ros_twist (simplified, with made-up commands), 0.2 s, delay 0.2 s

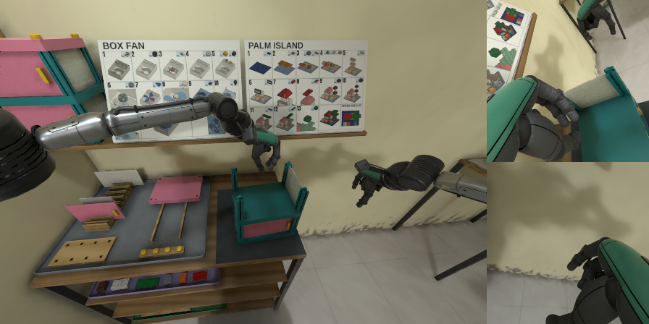R 439 -436 991, 3 6 -100, 92 -39 0, 44, tips 15 6 125, 15 87 125, 6 43 75, -10 40 66, -21 39 60. L 478 -116 1113, 2 -7 -100, -30 95 -7, 11, tips 15 -34 124, 23 -60 125, 6 -60 125, -9 -40 66, -21 -39 59. Base. Head -6 36. Camera 101 -9 1425, 79 -9 -61, -11 -99 0

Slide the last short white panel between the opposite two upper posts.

right_twist: {linear: {x: 0.000, y: 0.000, z: 0.000}, angular: {x: 0.00, y: 0.00, z: 0.00}}
right_gripper: {position: 0.044}
right_thumb: {thumb_x: 0.000, thumb_y: 0.000, thumb_z: 0.000}
right_index: {index_x: 0.000, index_y: 0.000, index_z: 0.000}
right_middle: {middle_x: 0.000, middle_y: 0.000, middle_z: 0.000}
right_ring: {ring_x: 0.000, ring_y: 0.000, ring_z: 0.000}
right_little: {little_x: 0.000, little_y: 0.000, little_z: 0.000}
left_twist: {linear: {x: -0.014, y: 0.220, z: 0.000}, angular: {x: 0.02, y: 0.01, z: 0.51}}
left_gripper: {position: 0.012}
left_thumb: {thumb_x: 0.000, thumb_y: 0.009, thumb_z: -0.001}
left_index: {index_x: 0.000, index_y: 0.000, index_z: 0.000}
left_middle: {middle_x: 0.000, middle_y: -0.006, middle_z: 0.001}
left_ring: {ring_x: -0.005, ring_y: 0.000, ring_z: -0.001}
left_little: {little_x: 0.000, little_y: 0.000, little_z: 0.000}
cmd_vel: {linear: {x: 0.000, y: 0.000}, angular: {z: 0.00}}
head: {pan: 0.00, tilt: 0.00}
